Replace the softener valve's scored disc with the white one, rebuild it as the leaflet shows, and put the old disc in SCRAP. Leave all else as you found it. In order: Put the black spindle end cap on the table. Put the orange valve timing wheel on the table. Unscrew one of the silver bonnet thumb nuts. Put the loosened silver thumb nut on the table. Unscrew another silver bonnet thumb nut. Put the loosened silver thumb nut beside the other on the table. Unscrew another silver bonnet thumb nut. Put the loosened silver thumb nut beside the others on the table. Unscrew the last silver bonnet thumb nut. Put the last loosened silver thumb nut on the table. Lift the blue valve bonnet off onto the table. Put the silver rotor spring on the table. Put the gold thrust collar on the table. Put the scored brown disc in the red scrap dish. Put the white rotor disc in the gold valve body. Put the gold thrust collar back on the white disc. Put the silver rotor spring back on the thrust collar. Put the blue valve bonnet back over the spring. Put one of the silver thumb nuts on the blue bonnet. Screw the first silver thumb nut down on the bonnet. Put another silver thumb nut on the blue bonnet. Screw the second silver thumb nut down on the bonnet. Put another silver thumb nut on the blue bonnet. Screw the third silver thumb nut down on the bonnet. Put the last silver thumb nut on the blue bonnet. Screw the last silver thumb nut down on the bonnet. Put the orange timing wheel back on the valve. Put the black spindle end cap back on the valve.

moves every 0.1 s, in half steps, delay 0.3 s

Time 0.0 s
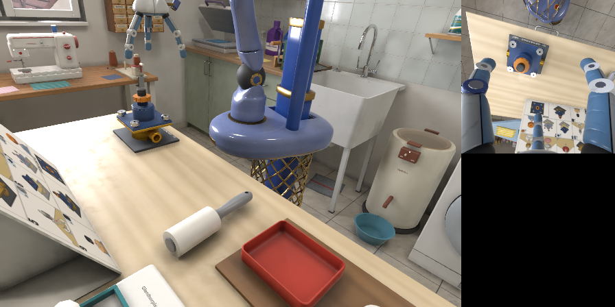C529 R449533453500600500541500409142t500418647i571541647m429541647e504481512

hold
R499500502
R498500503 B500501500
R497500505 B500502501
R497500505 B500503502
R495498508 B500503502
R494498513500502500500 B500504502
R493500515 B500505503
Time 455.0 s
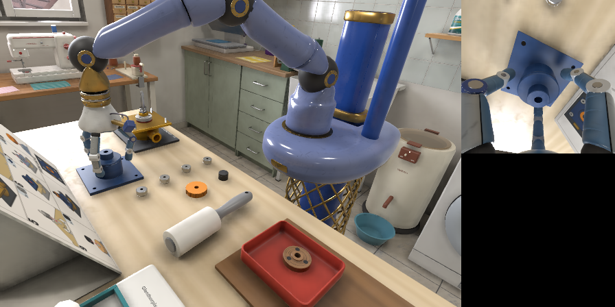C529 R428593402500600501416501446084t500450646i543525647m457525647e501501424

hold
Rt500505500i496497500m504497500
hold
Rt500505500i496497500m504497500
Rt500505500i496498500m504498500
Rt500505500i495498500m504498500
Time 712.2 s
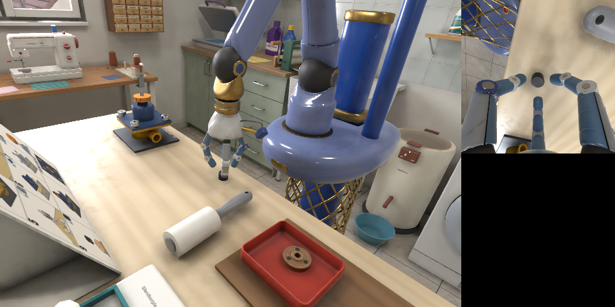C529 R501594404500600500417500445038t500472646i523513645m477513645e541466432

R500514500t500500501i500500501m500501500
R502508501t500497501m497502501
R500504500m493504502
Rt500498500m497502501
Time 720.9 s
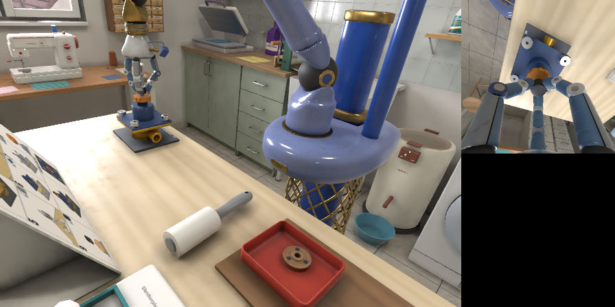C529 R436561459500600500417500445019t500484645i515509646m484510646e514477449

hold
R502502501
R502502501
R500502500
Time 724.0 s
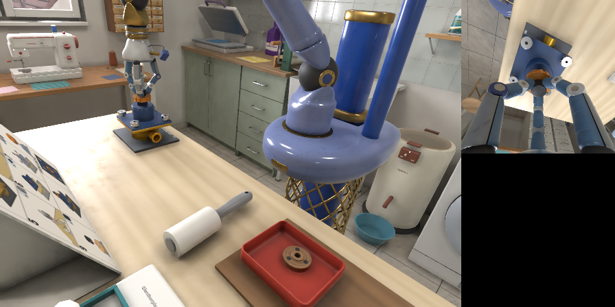C529 R436564459500600500417500445018t500485645i514509646m484510645e514477449

R500510500
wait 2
R501508498t499521488i467485476
R501506498
R501504498
R501502498
hold
R501500498
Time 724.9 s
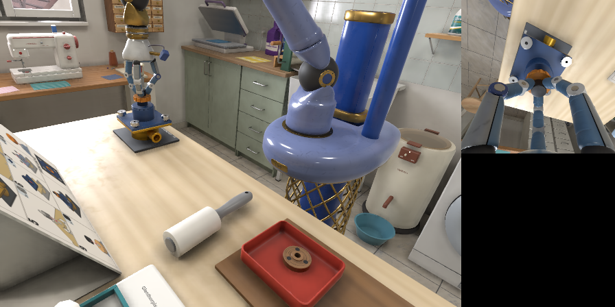C529 R436563459500600500417500445018t500485645i514509646m484510645e514477449

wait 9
R501498498
hold
hold
hold
hold
Rt499520488i467485475
hold
hold
hold
Rt500511495i481492490m519492490
Rt500500501i499500500m501500500
Rt500499500i501500500m499500500
Rt500499500i501501500m499500500
Rt500498499i501501499m500501499
Rt500498499i502501499m499501499
Rt500490500i509505500m493505500
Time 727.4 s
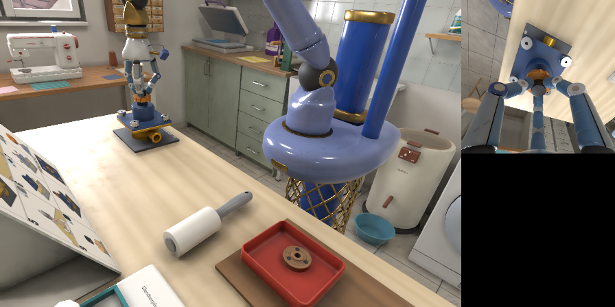C529 R437563459500600500417500445023t500482646i516510646m481511646e514477449

Rt500487501i512506501m488507500
Rt500489501m490506501
Rt500494501m496502501
hold
hold
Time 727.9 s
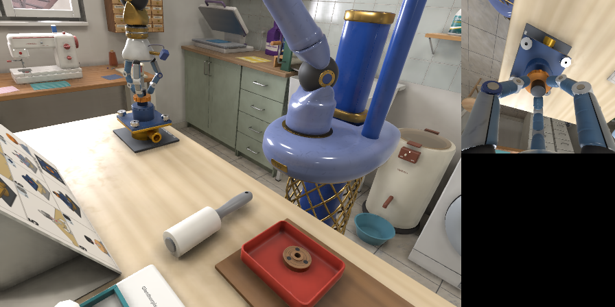C529 R437563459500600500417500445043t500471646i525514646m473516646e514477449

Rt500499500
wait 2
R500494500t500495500i505503500m496502500
R500486500t500489500i510506500m491505500
R500474500t500485500i514508500m487507500
R500462500t500483500i515509500m485509500
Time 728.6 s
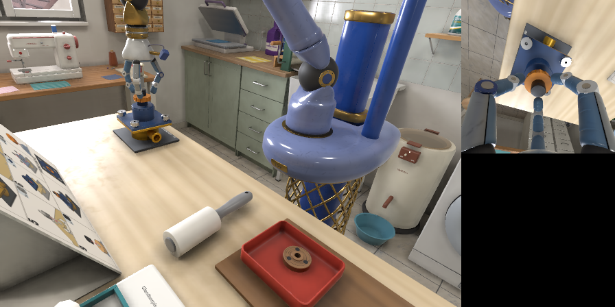C529 R437563459500600500417500445051t500466647i529517647m471517647e514477449

R500450500t500482500i516509500m484509500
R501440498t500482500i516509500m483510500
R508436495t500482500i516509500m483509500
R516438489t500483499i516509499m484509499
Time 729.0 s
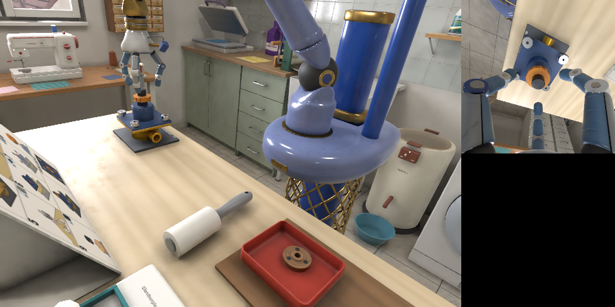C529 R437555459500600500417500445090t500446647i546526647m455526647e516475449

R528450478t500486500i515509499m485509499
R540464466501500498500t500489499
R549476460t500494500
R552484459
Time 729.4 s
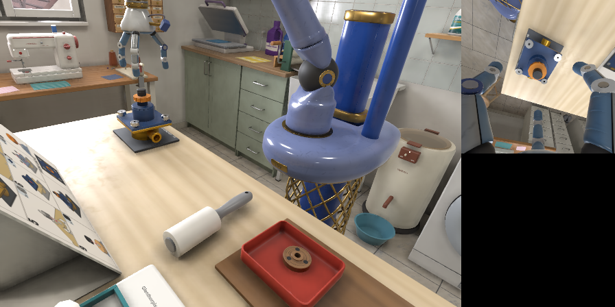C529 R440542456500600500417500445136t500424647i566538647m434538647e521472449

R553490458
R553490458
R553488458
R549488460
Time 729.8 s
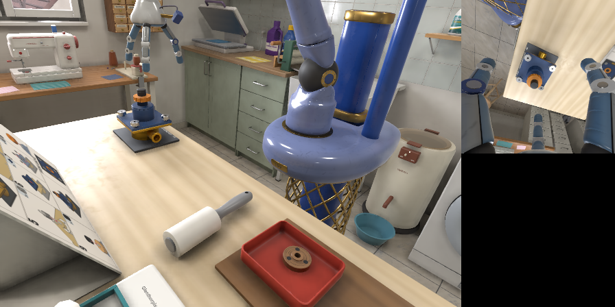C529 R451539448500600501417500445142t500418646i571541646m429541646e532466448

R541492465
R534494472
R523496482
R514498490
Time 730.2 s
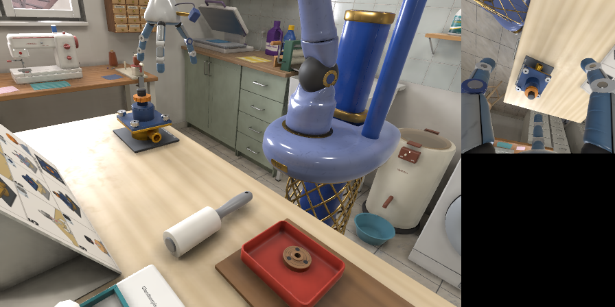C529 R461537439500600501417500445142t500418647i571541646m429541646e541463448

R506500494
hold
hold
hold
